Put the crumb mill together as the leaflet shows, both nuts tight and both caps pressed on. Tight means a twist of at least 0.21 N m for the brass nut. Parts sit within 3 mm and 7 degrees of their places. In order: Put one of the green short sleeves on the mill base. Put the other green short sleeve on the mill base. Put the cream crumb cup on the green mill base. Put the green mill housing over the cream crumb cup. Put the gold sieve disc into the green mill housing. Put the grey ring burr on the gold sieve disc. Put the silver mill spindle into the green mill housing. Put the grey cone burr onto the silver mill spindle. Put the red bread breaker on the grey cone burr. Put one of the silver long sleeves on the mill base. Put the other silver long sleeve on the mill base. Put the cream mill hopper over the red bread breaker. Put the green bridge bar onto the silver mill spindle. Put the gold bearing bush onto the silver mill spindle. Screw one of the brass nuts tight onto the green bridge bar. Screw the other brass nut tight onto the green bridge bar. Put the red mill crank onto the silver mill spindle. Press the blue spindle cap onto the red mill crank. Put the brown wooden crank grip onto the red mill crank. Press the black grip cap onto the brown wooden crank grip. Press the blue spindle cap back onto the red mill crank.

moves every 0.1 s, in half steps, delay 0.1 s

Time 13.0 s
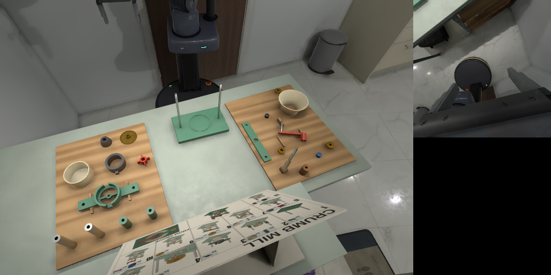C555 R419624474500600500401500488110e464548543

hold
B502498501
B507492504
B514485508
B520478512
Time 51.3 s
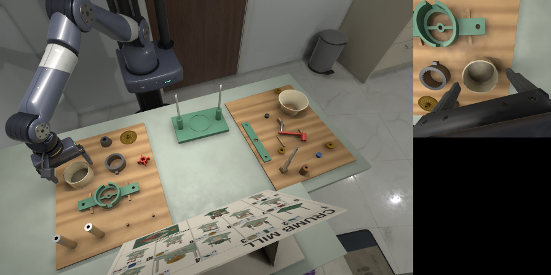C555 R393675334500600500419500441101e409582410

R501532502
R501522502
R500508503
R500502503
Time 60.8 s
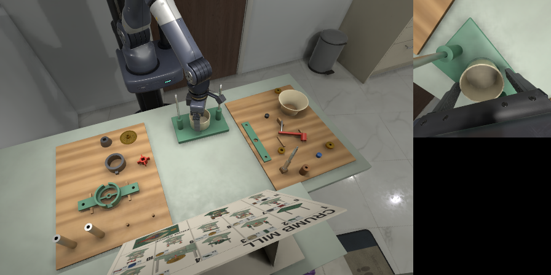C555 R496679393500600500487500401100e457562441

R498492501
R498482501
R498458501
R498436501
R496420501
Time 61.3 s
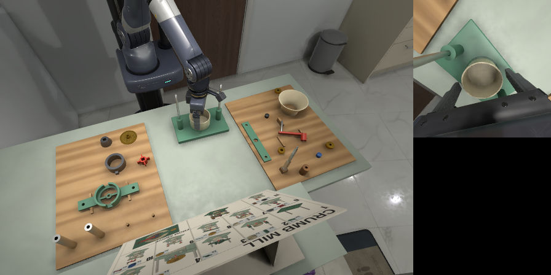C555 R496673393500600500487500401100e454559445

R496414501
R498416501
R498416501
R498414501
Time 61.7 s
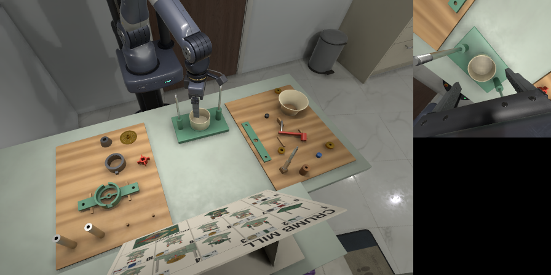C555 R495656394500600500487500401100e449555450

R499416498
R492422494
R483436486
R464458468
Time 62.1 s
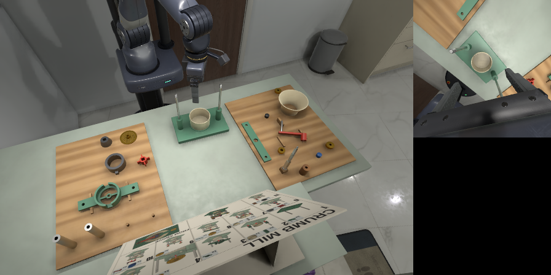C555 R495638393500600500487500401100e445552456

R446478449
R434492436
R433498431
R431502433
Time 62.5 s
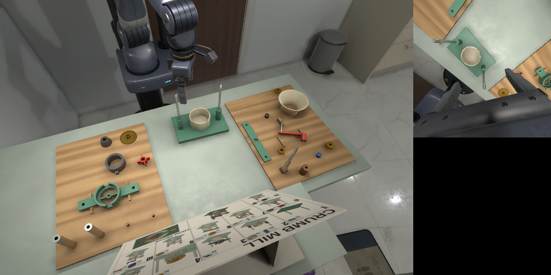C555 R485632383500600500487500401100e442552453

R432500434
R431500433
R430504431
R432518434
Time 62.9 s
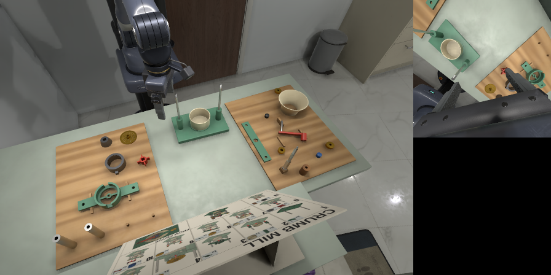C555 R470632367500600500487500401100e439555444

R438530440
R440542440
R442546439
R442548439498498501500
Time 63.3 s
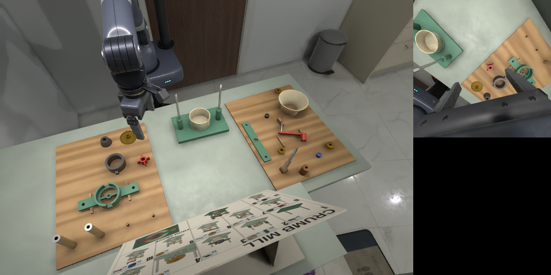C555 R454640352500600500487500401100e435562430

R442546439
R442546439
R443546441500498500500
R443548441
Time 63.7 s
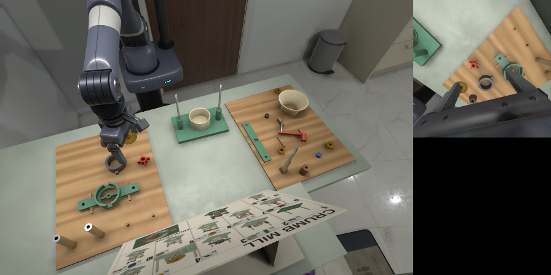C555 R443649339500600500488500401100e433569421

R443548441497496500500
R443544441497496500500
R446542441500496500500
R454540450500496500500
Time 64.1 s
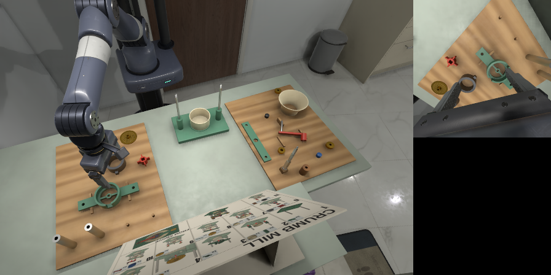C555 R431660325500600500490500400100e427583408

R462540462
R476538478
R491538492
R497536500
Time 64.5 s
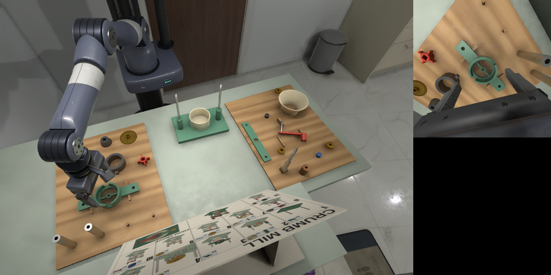C555 R422670316500600501492501400100e423597399

R498536501
R500538503
R500538503
R501532502
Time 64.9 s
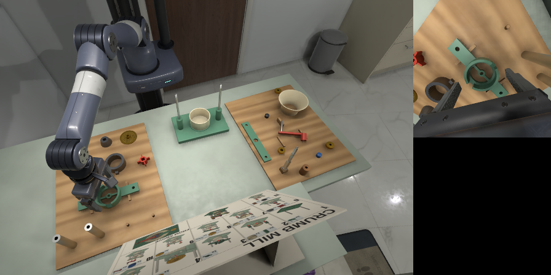C555 R422679316500600500492500400100e423599398

R501528502
R500518500
R498508501
hold
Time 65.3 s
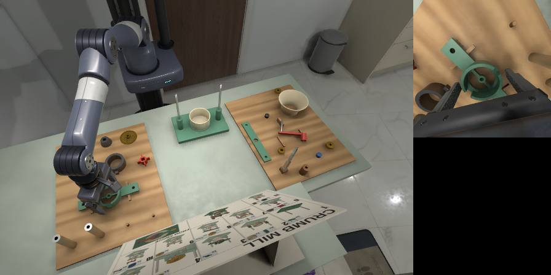C555 R422685316500600500492500400100e423601397

R500498503
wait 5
R501498502
hold
hold
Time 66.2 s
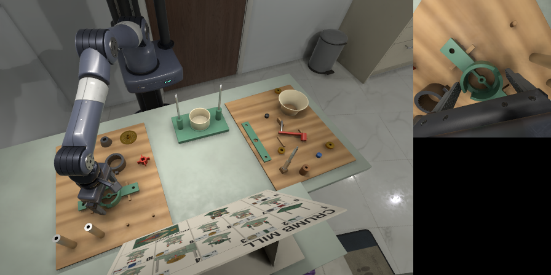C555 R422685316500600500492500400100e423601397

R500500503
hold
R500498503500498500493
hold
R500498503500500500493
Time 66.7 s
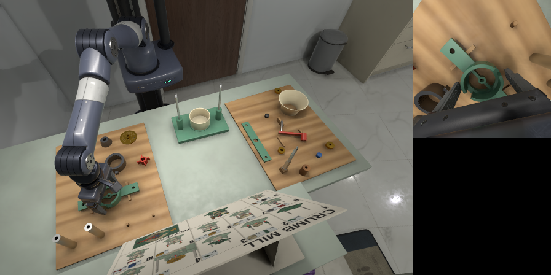C555 R422685316500600500493500400094e423601397

hold
R500498500498500501493
hold
R500498503500500500493
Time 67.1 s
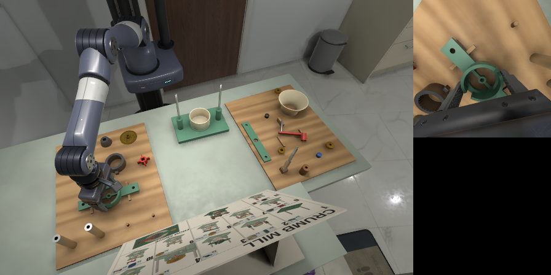C555 R422685316500600500493500400080e424601397

hold
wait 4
R498496501
R498490501
R501476502
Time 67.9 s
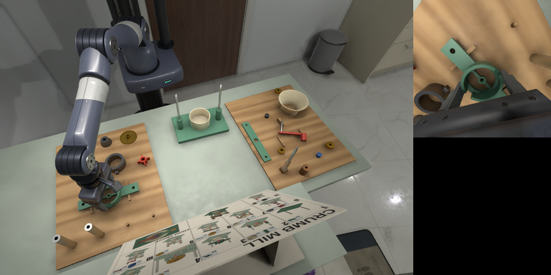C555 R422685316500600500493500400079e424601397

R501460502
R504448505
R508442512
R521438527500502500500
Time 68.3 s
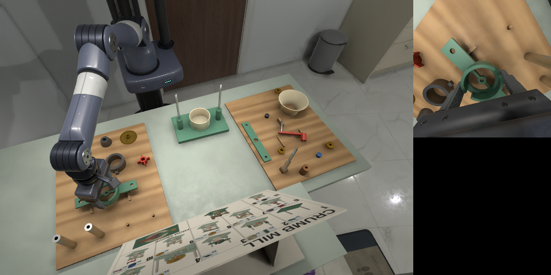C555 R423678317500600500493500400079e424598399

R530434540500504500500
R539430551500506500500
R543426558500506500500
R542428561502504499500
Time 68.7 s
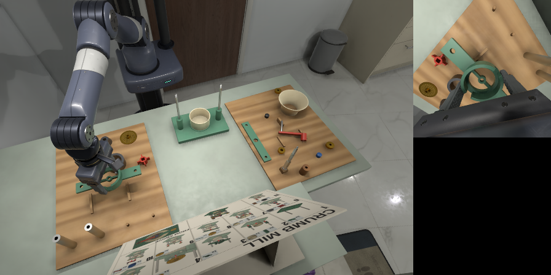C555 R429663324500600500490499401079e427584407

R542426561502504499500
R541426560500504500500
R541426560500504500500
R541426563
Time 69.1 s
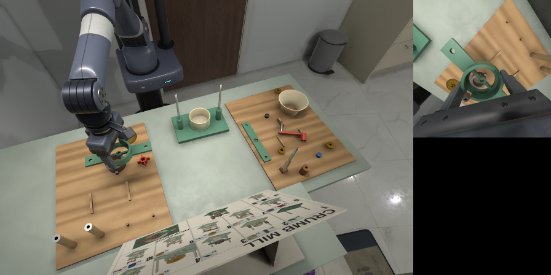C555 R438648337500600499486499401079e430570420

R541428563502502499500
R545438561502504499500
R550452560
R555470558
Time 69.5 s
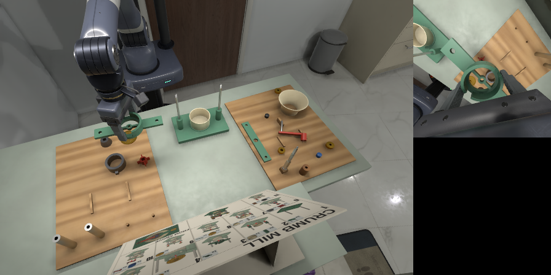C555 R448633351500600500484500401079e433560433

R560486557500500500500
R565496557
R567500559
R565500560
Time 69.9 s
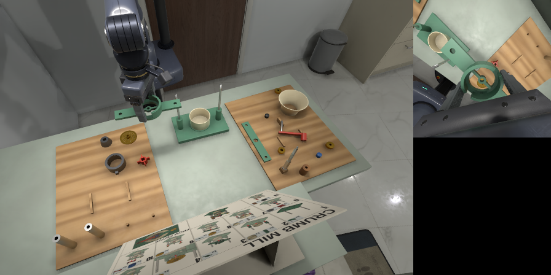C555 R461629363500600499483499401079e437555443

R565498560
R566498562500498500500
R566500562
R566498562502498499500
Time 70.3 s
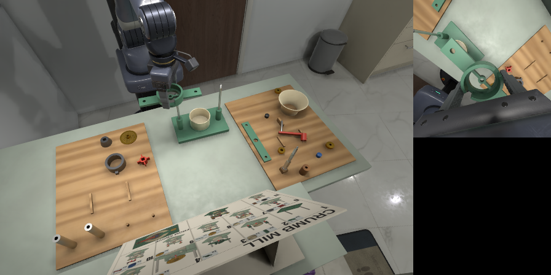C555 R476630377499600499484499401079e440552451

R564496558502496499500
R560498554
R553502546499498498500
R532512531
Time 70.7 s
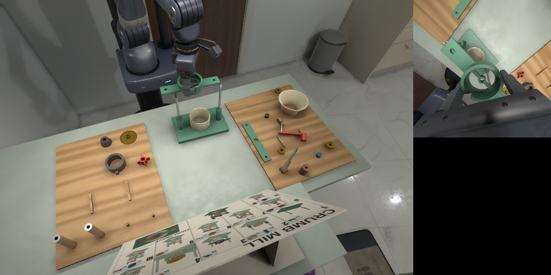C555 R491630389499600500486500401079e443551456

R513518515502498499500
R502522506
R498520501
R498512501
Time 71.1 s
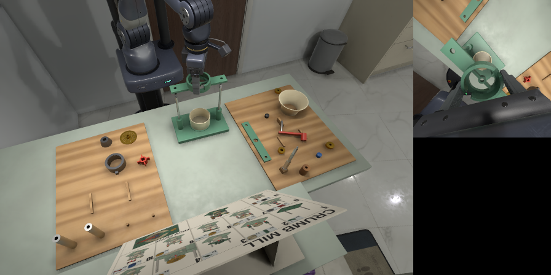C555 R496634394500600500487500401079e444551457

R500504500
hold
hold
hold
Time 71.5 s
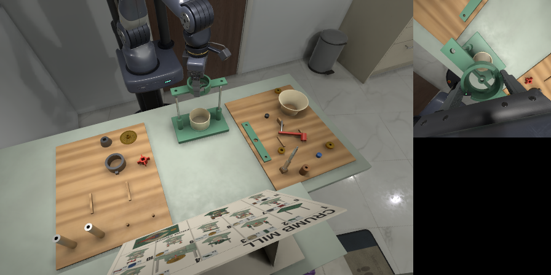C555 R496636394500600500487500401079e445552456

hold
hold
R496498501
R494498500
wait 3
R498498501
hold
R498502501
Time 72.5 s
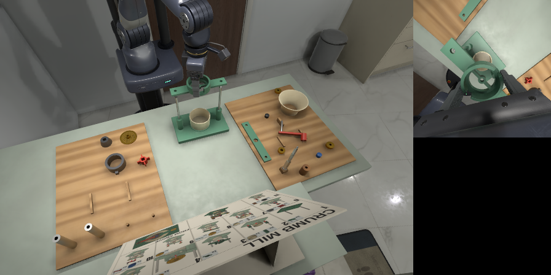C555 R496636394500600500487500401079e445552456

R497506500
R496510501
R496512501
R498514501
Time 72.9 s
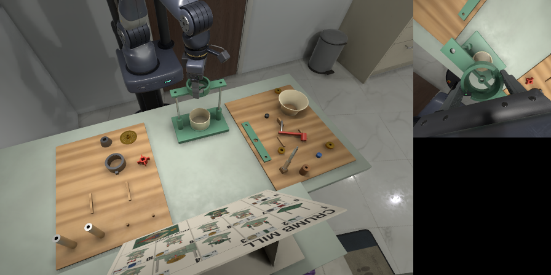C555 R495639394500600500487500401079e445552456

R498516501
R498524501
R498534501
R498542501
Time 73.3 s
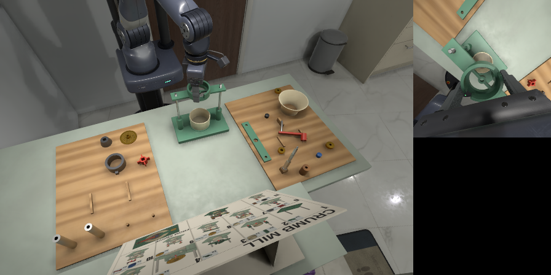C555 R495643394500600500487500401079e446552455

R497550500
R497550500
R497546500
R497546500
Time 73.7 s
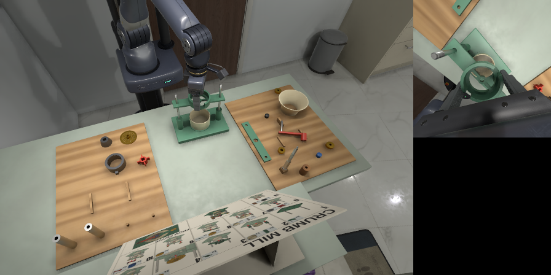C555 R495654394500600500487500401079e448554452

R497546500
R498544501
R498538501
R498526501
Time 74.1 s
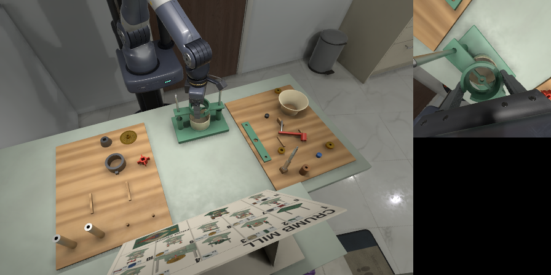C555 R495665394500600500487500401079e452557448

R497518503
R496512501
R496508501
R498504501
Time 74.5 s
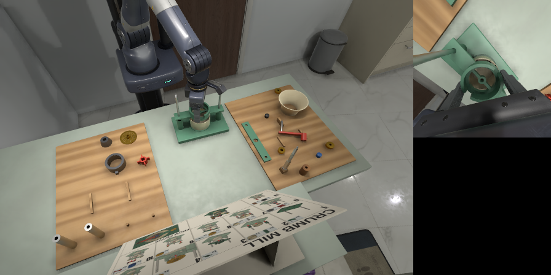C555 R495669394500600500487500401079e453558446

R498502501
hold
hold
hold
R498500501498500501516
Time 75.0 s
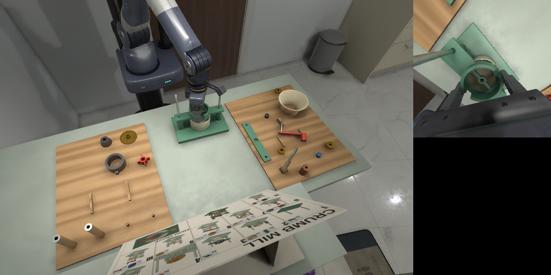C555 R495670394500600500487500401079e454558445

hold
R498498501
hold
hold
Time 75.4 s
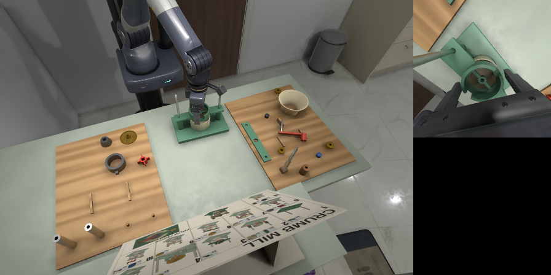C555 R495670394500600499487499401095e454558445

hold
R497494500
R497484500
R498460501
R500436503
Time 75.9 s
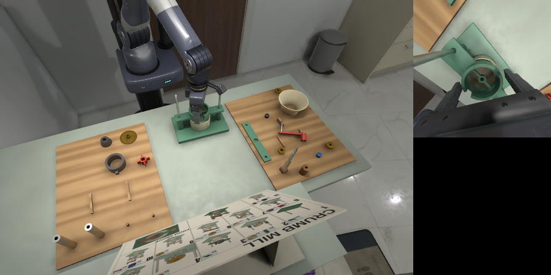C555 R495667394499600499487499401095e452557447

R500422500
R496416498
R494414500
R494416502503500500503
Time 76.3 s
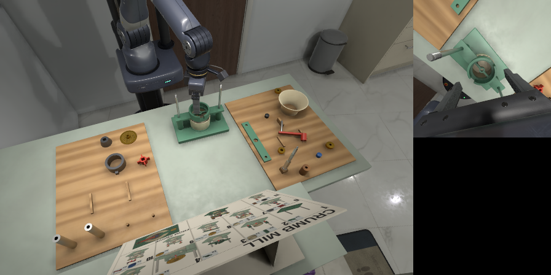C555 R495650393500600499487499401095e447553454

R489424499503502500500
R476436497500506500493
R452460491500512500500
R432484482500516500493
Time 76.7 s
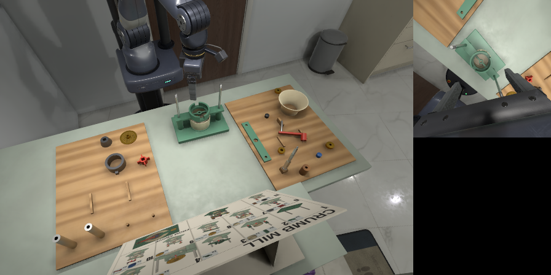C555 R493635393500600500485500401095e443551457

R421496476500520500493
R419500477500522500493
R418500478500522500493
R416502480500522500493
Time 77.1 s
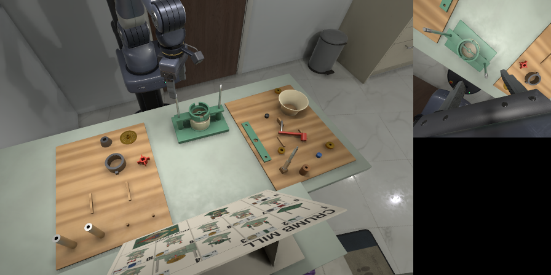C555 R477633389500600500471500404081e437549459

R419508480498522501493
R419518480498522501493
R425536483500520500493
R430554486501518502493
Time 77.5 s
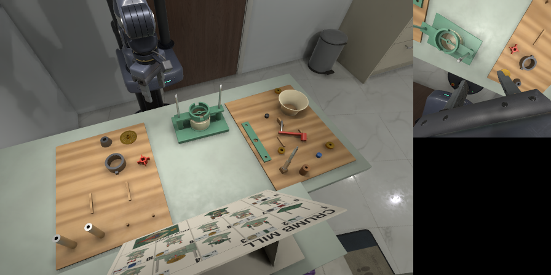C555 R457637383500600500453500411063e432549458

R433564487500516503493
R433566487498516501493
R434566491500516500493
R435566492500516500493
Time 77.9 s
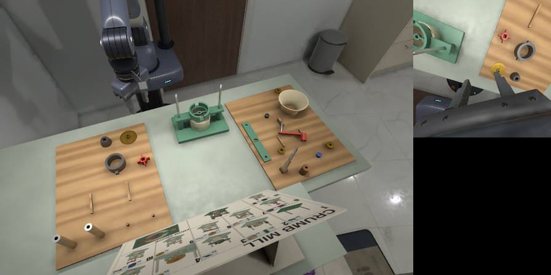C555 R444649381500600500444500417053e430550454

R437566491498516501493
R440566491498516501493
R451560492500512500493
R466550495500508500500
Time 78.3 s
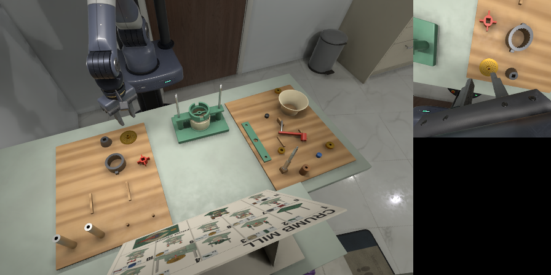C555 R430664379500600500434500425039e426553445

R485542497
R496536501
R498534501
R500532500
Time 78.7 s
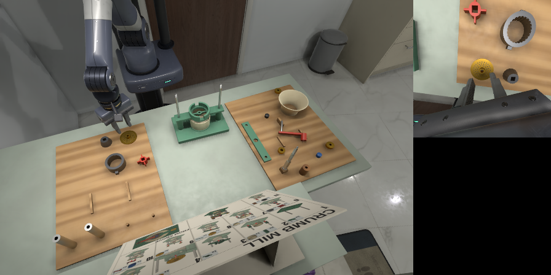C555 R425675378500600500431500427035e425557437

R500532500500500500503
R500532500500500500497
R498532501
R498528501
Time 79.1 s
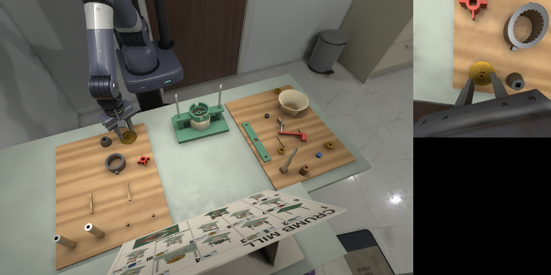C555 R425683378500600500431500427033e425560432

R498518501
R500508500
hold
hold
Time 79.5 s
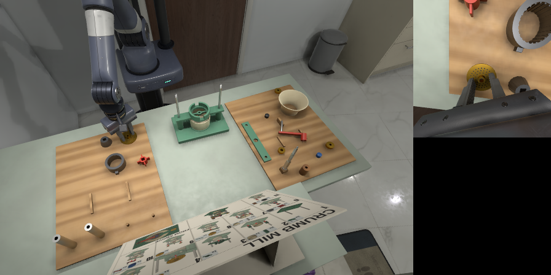C555 R425686377500600500431500427032e425561430

R500500503
hold
R498498501498500501495
R500498500
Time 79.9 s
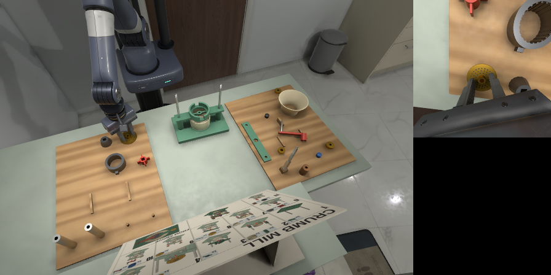C555 R425686378500600500431500427032e425561430

R500500500500500500495
R498500501500500500495
hold
R498498501500500500495
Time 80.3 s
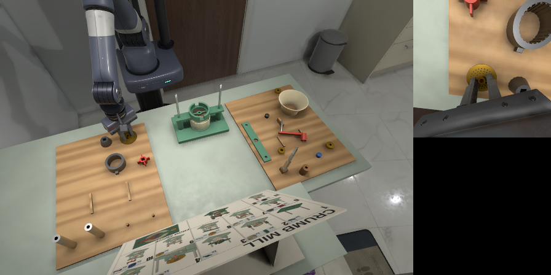C555 R425686378499600500431499427022e425561430

hold
R500500500499502498495
hold
R501500502500500500500
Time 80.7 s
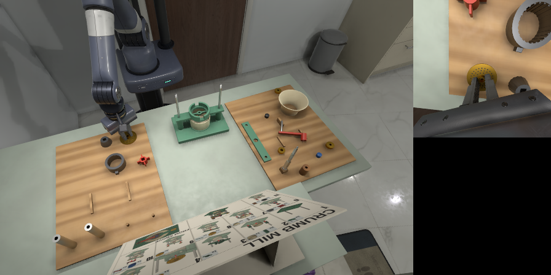C555 R425686377500600499431500428016e425561430

hold
R498500501500500500495
R498500501
hold
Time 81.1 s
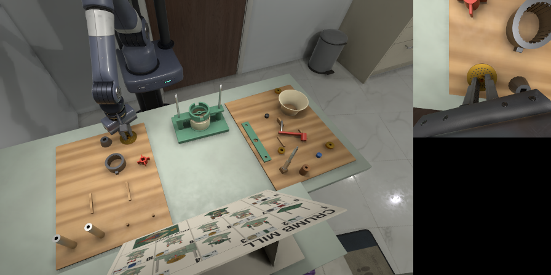C555 R425686377500600500431500428015e425561430

hold
R500496500
R500490500
R498472501
R500456503
R503446503500498500500
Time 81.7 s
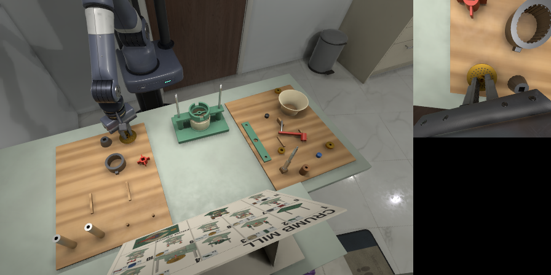C555 R425682378500600500431499428015e425559434

R508442501
R525434502500492500500
R542426506500488500500
R552420511502486499500
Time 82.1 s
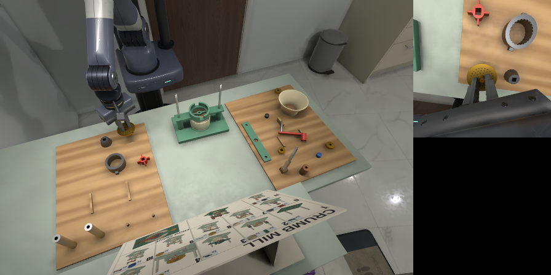C555 R429669378500600499434499425015e427554444

R555416511502484499500
R556416513500484500500
R557414514500484500500
R556414513502484499500
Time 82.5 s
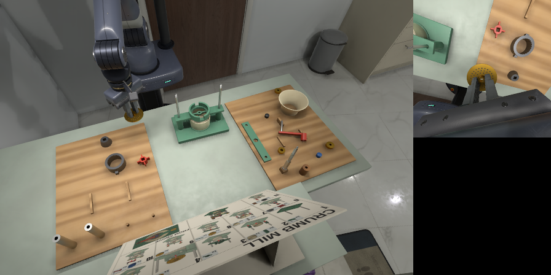C555 R442650380499600499444499417015e430550455

R555420511502484499500
R560430511500482500500
R570442514500482500500
R575468517500482500500
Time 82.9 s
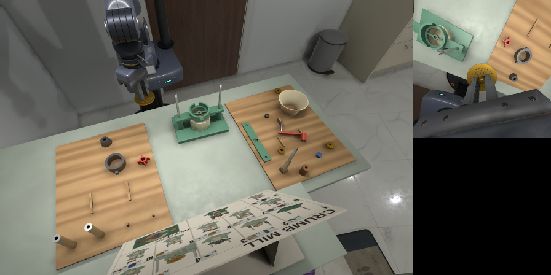C555 R453635383499600500454499411015e431549460

R579490518500480500500
R585500522502478499500
R585500525502478499500
R586498526499478498500
